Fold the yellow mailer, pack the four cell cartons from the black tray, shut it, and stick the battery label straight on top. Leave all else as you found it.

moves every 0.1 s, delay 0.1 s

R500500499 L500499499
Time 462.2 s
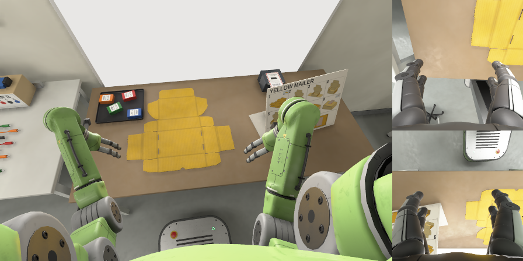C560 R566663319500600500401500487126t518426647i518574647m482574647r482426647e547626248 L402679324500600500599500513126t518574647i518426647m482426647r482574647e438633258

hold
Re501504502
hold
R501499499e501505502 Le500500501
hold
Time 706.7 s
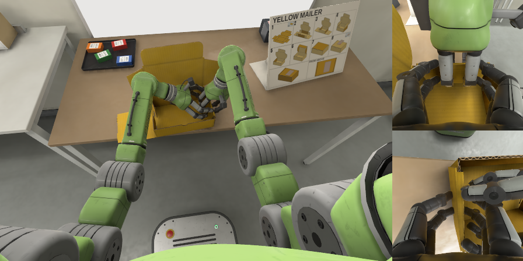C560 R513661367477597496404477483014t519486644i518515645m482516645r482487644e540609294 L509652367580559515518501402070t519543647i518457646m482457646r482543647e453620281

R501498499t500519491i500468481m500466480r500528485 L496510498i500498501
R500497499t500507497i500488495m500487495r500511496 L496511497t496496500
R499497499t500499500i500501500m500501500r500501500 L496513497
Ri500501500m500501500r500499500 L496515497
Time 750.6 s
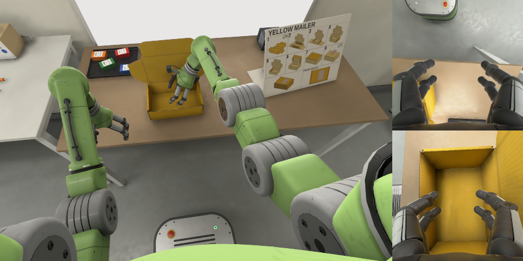C560 R476664390450587494488501599070t518457646i518543646m482542647r482456646e527595321 L424647329501600499401500485088t518552646i518448647m482448647r482552646e443610258

R501481498e500480501 L501482499e500482501
R501487498e500481502 L500488499e500486500
hold
Re500496501 Le500499501
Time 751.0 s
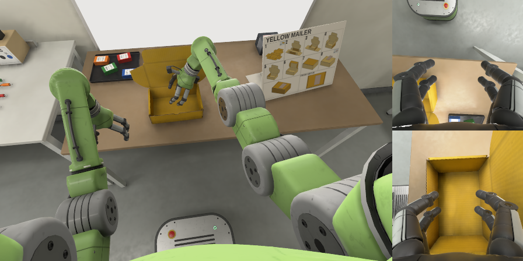C560 R476665390450587494488500599070t518457646i518543646m482543647r482457646e527594321 L424649329501600499401500485088t518552646i518448647m482448647r482552646e444610258

hold
R500498499
hold
R505495494t500501500i500499500m500499500r500501500
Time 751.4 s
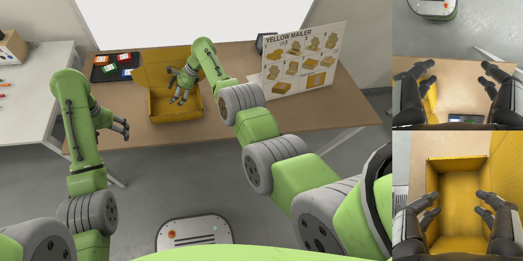C560 R475665390450587494488500599070t518457646i518543646m482543647r482457646e527593321 L424649329501600499401500485088t518552646i518448647m482448647r482552646e444610258

R517488485500499499500
R528481477500499498500t500502500i500498500m500498500r500502500
R531477474501499498500t500507500i500490499m500490499r500510499
R533480473500498497500t500501500i500498500m500498500r500502500e516510473
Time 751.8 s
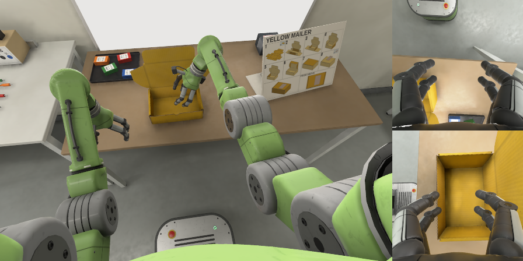C560 R483659383452588494487500599067t518458646i518541646m482542646r482458646e531597314 L424649329501600499401501485088t518552646i518448647m482448647r482552646e444610258

R537489472499499497500t500500501
R541497471499499496500m500503501r500498501
R542501470499499496500m500501500
R542501469499499496500t500501500i500499500m500499500
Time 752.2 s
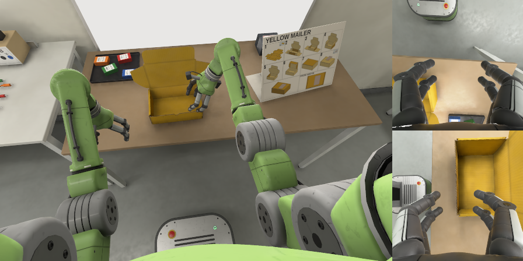C560 R499656372456590495486499599064t518460647i518539646m482540647r482460647e538602301 L424649329501600499401501485088t518552646i518448647m482448647r482552646e443610258

R542501468500500496500i500499500m500499500
R542500468500500496500i500498500m500498500r500502500
R542501468499499496500t500506499i500492499m500492499r500509499
R542503469499499496500t500502500i500498500m500498500r500502500
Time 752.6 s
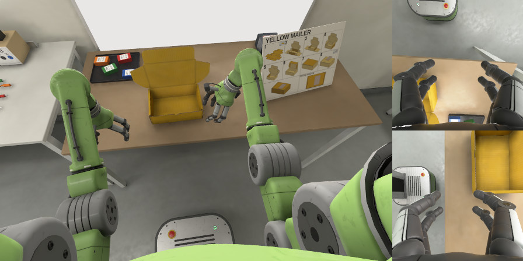C560 R519656358462592496487499599059t518462647i518537646m482537646r482463647e546606284 L424649329501600499401501485088t518552646i518448647m482448647r482552646e443610259

R541504470499499496500i500501500m500501500r500499500
R540504470499500496500t500499500m500502500r500497500
R538505470499500497500i500501500m500501500r500499500
R536507471500499498500t500501500
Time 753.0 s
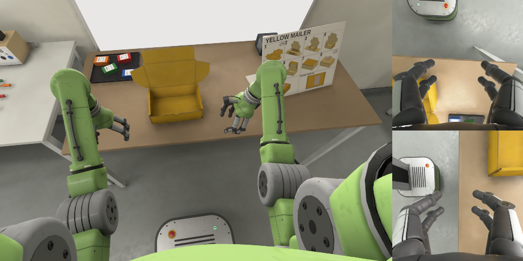C560 R536658345466594496487500599058t518463647i518537646m482537646r482463647e549607272 L424649329501600499401501485088t518552646i518448647m482448647r482552646e443610259

R535507472500499498500r500501500
R535507471499500498500t500502500i500498500m500498500r500502500
R535507471499500498500t500501500i500499500m500499500r500501500
R535507471499500498500t500501500i500499500m500498500r500502500
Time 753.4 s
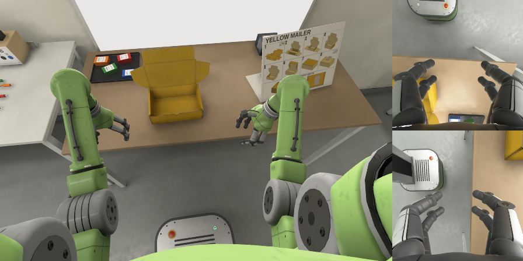C560 R548660335467594496486500599056t518464647i518536646m482536646r482464647e550608264 L424649329501600499401501485088t518552646i518448647m482448647r482552646e443610259

R535507472500500498500i500499500m500499500r500501500
R529507476500499498500
R500500499500500500500
hold
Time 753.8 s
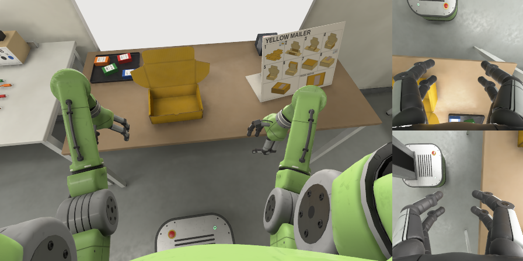C560 R557662329469595497486499599055t518465647i518535646m482535646r482465647e550609259 L424649329501600499401501485088t518552646i518448647m482448647r482552646e443610259

L500500500
hold
L500499499
R500499499t500501500m500499500r500501500
R511500500500500499500i500499500
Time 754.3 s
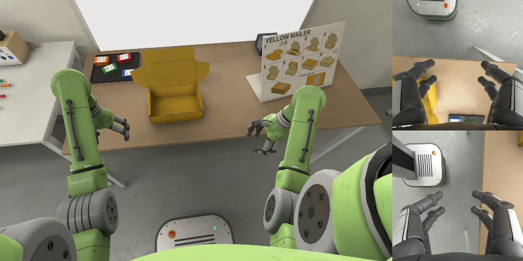C560 R557662329469595496486499599055t518465647i518535646m482535646r482465647e550609259 L424649329501600499401500485088t518552646i518448647m482448647r482552646e443610259

R528502502500500496500e506507509 Le500499501
R538503503501500495500
R539504502501500495500
R539503500500500495500
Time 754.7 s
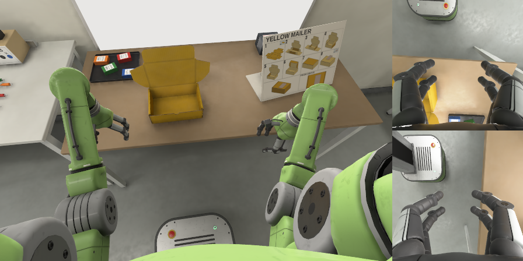C560 R571662330474596497486499599053t518466647i518535646m482535646r482465647e553610263 L424648329501600499401500485088t518552646i518448647m482448647r482552646e443609259

R540502497500500494500
R540502496501500494500
R538503497501500494500
R527502498
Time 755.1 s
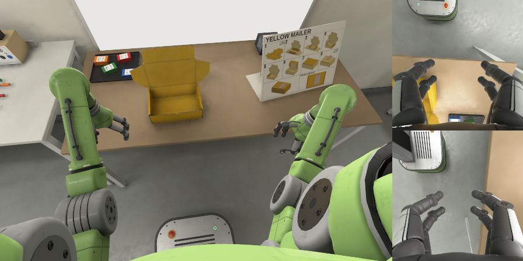C560 R586663329480598497486500599053t518466647i518535646m482535646r482465647e557611266 L424648329501600499401500485088t518552646i518448647m482448647r482552646e443609259

R512501499
hold
hold
hold
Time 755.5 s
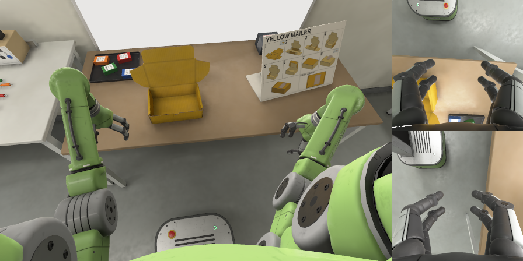C560 R591664329482598497486500599053t518466647i518535646m482535646r482465647e559612268 L424648329501600499401500485088t518552646i518448647m482448647r482552646e443609259

hold
hold
R498500499
hold
hold
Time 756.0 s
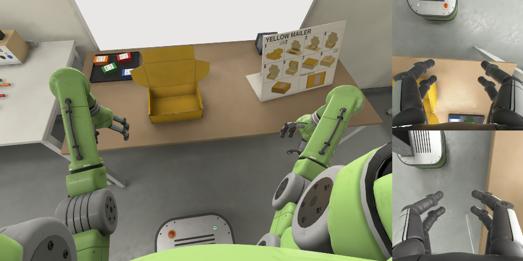C560 R590664329482598497486500599053t518466647i518535646m482535646r482465647e559612267 L424648329501600499401500485088t518552646i518448647m482448647r482552646e443609259

hold
B501500500
B505503500
B513506500
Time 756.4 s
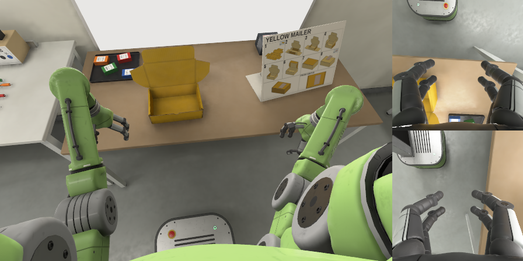C560 R590664329482598497486500599053t518466647i518535646m482535646r482465647e559612267 L424648329501600499401500485088t518552646i518448647m482448647r482552646e443609259

B522510499
R498500502500500499500 B530514499
B537518499
R498500502 B544521499
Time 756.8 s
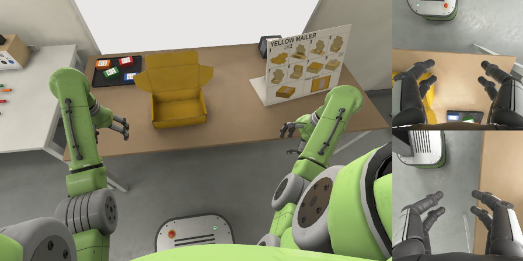C560 R590664330483598498486500599053t518466647i518535646m482535646r482465647e559612267 L424648330500600500401500485088t518552646i518448647m482448647r482552646e443609258

B550523499
B554525498
B557527498
B559528498
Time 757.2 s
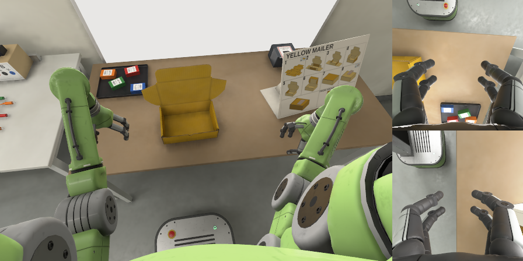C560 R590664330483599498486500599053t518466647i518535646m482535646r482465647e558612268 L424648330500600499401500485088t518552646i518448647m482448647r482552646e443609259

B561528499
B561528499
B559527498
B556526498
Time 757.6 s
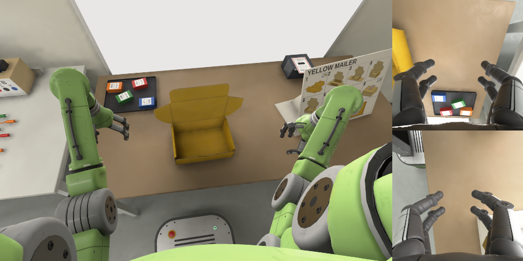C560 R590664329483599497486500599053t518466647i518535646m482535646r482465647e561612264 L424648329501600499401500485088t518552646i518448647m482448647r482552646e445609256

B552524499
B548522499
B542520499
B535517499
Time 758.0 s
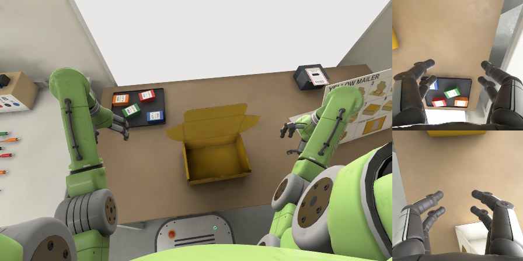C560 R591664329483599497486500599053t518466647i518535646m482535646r482465647e560612264 L424648329501600499401501485088t518552646i518448647m482448647r482552646e445609256

B527513499
B519509499
B511505500
hold
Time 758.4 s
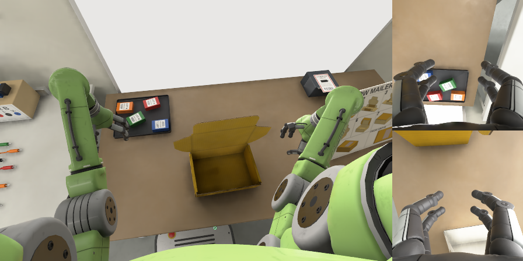C560 R591664328483599497486500599053t518466647i518535646m482535646r482465647e560612265 L424648328501600499401501485088t518552646i518448647m482448647r482552646e444609257

hold
hold
hold
hold
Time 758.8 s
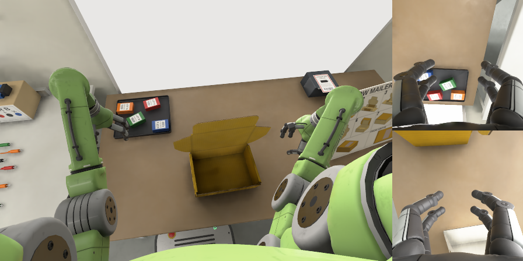C560 R590664329483599498486500599053t518466647i518535646m482535646r482465647e558612268 L424648329500600499401500485088t518552646i518448647m482448647r482552646e443609259

L495507518503500500500
L492513534507501501500e494510521
L491516542508501501500
L492517542509501501500
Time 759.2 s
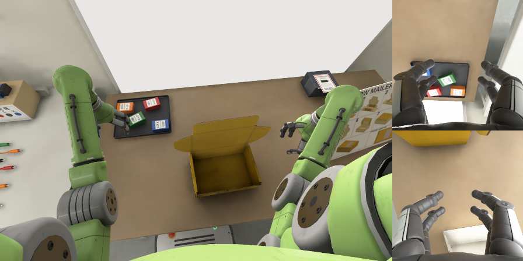C560 R590664329483599498486500599053t518466647i518535646m482535646r482465647e559612267 L422651339500600504401501486088t518552646i518448647m482448647r482552646e442610263

L493515542510501502500
L493515541510501502500
L492514541510501502500
L492515542510501501500
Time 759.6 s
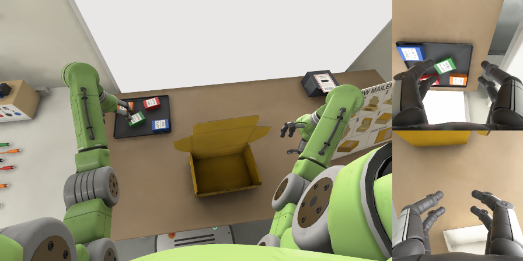C560 R590664329483599498486500599053t518466647i518535646m482535646r482465647e558612267 L419658357499599516401501487088t518552646i518448647m482448647r482552646e439614273

L492515543510500501500
L493515541509500502500
L495516533507501502500
L496517526505501501500
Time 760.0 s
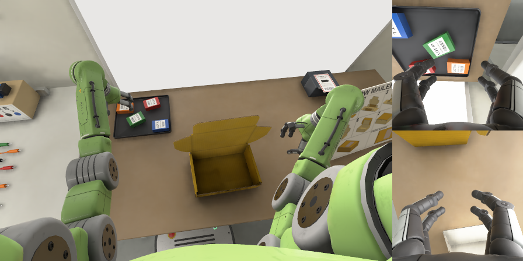C560 R590664329483599498486500599053t518466647i518535646m482535646r482465647e559612267 L416665376497596527401500488088t518552646i518448647m482448647r482552646e437615285

L496517522505501501500
L496517521
L496518521504500500500
L497516520504500500500
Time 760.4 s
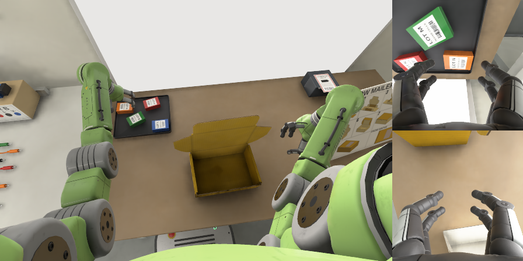C560 R590664329483599498486500599053t518466647i518535646m482535646r482465647e558612267 L414672385497595531401500489088t518552646i518448647m482448647r482552646e435614290

L498510511
L499503503
hold
hold
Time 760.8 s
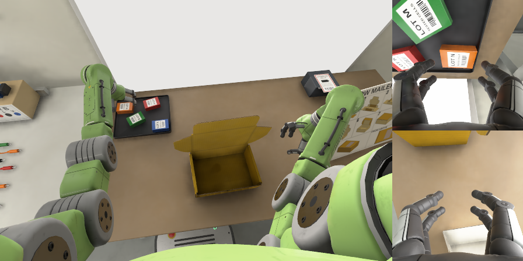C560 R590664329483599498486500599053t518466647i518535646m482535646r482465647e559612267 L414676389497594533401501489088t518552646i518448647m482448647r482552646e435612294

hold
hold
hold
hold
L500499498
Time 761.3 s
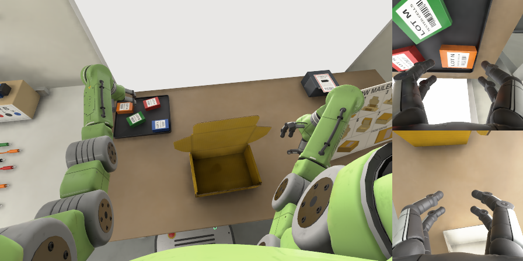C560 R590664329483599498486500599053t518466647i518535646m482535646r482465647e559612267 L413676389497594533401501489088t518552646i518448647m482448647r482552646e435613293

hold
hold
hold
L498510503
L497520507
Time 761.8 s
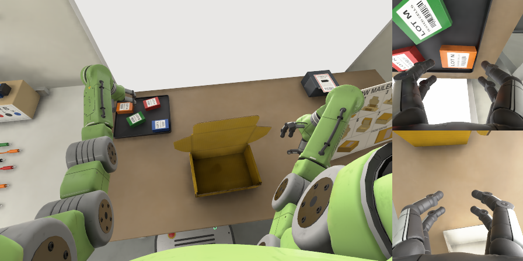C560 R590664329483599498486500599053t518466647i518535646m482535646r482465647e558612267 L413676389497594533401501489088t518552646i518448647m482448647r482552646e435613293

L498519506
L499512504
L500506501
hold
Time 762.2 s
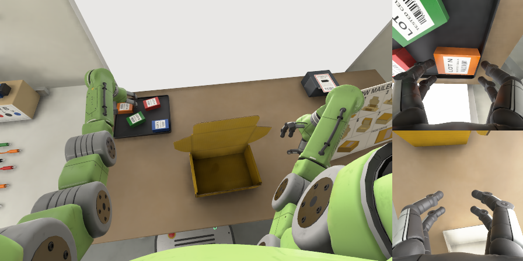C560 R590664329483599498486500599053t518466647i518535646m482535646r482465647e559612267 L413683392497594533401501489088t518552646i518448647m482448647r482552646e434611297

hold
hold
hold
L500497499
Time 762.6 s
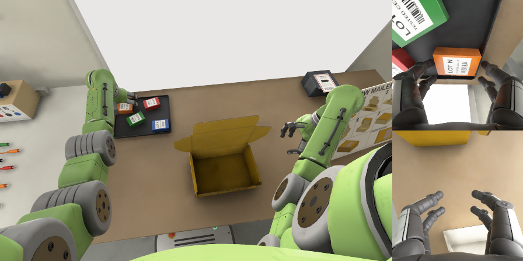C560 R590664329483599498486500599053t518466647i518535646m482535646r482465647e558612267 L413684392497594533401501489088t518552646i518448647m482448647r482552646e434611297

L500495499
hold
L500498499
Lt500495500i500503500m500503500r500497500
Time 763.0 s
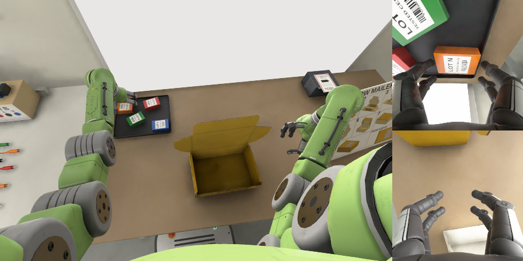C560 R590664329483599498486500599053t518466647i518535646m482535646r482465647e558612267 L413683392497594533401501489088t518552646i518448647m482448647r482552646e434611297

Lt500493500i500504500m500504500r500495500
Lt500487500i500515500m500514500r500485500
Lt500500501i500502500m500502500r500497500
Lt500496500i500509500m500509500r500491500
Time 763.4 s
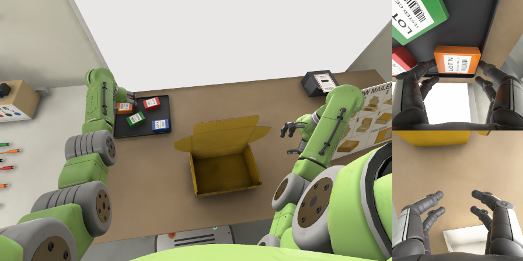C560 R590664329483599498486500599053t518466647i518535646m482535646r482465647e559612267 L413682392497594533401501489072t518544646i518456647m482456647r482543647e434611297

Lt500494500i500509500m500508500r500492500
Lt500491499i500513499m500512499r500489499
Lt500487499i500516498m500513498r500488498
Lt500485499i500519498m500512498r500488498
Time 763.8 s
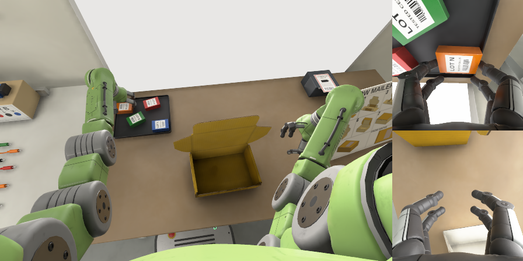C560 R590664329483599498486500599053t518466647i518535646m482535646r482465647e558612267 L413682392497594533401500489070t518544646i518458647m482466646r482534646e434611297

Lt500484498i500520497m500509498r500491498
Lt500488499i500515498m500501500r500499500
Lt500490499i500512499m500495501r500505501
Lt500492500i500510499m500492502r500508502
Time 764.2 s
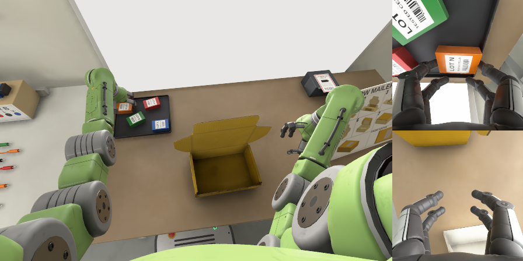C560 R590664329483599498486500599053t518466647i518535646m482535646r482465647e559612267 L413682392497594533401500489070t518543646i518457647m482473645r482527645e434611297

Lt500493500i500508499m500492501r500507501
Lt500494500i500507500m500494501r500506501
L501499499t500495500i500506500m500495501r500505501
L501495499
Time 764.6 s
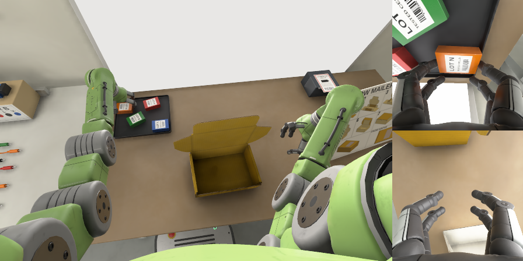C560 R590664329483599498486500599053t518466647i518535646m482535646r482465647e558612267 L413682392497594533401500489071t518544647i518457647m482466646r482534646e434611297

L501490499i500506500m500497500r500503500
L503483495
L505479491i500506500
L506477488t500496500
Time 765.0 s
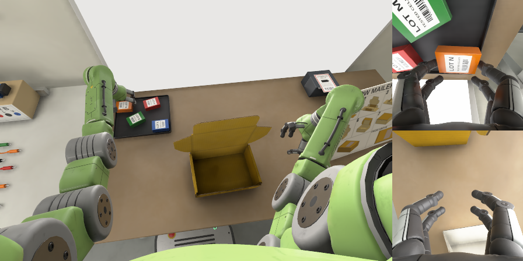C560 R590664329483599497486500599053t518466647i518535646m482535646r482465647e559612267 L414678391497594534401501489071t518543647i518456647m482462647r482537647e434612295

L506478489r500501500
L504486493i500506500
hold
hold
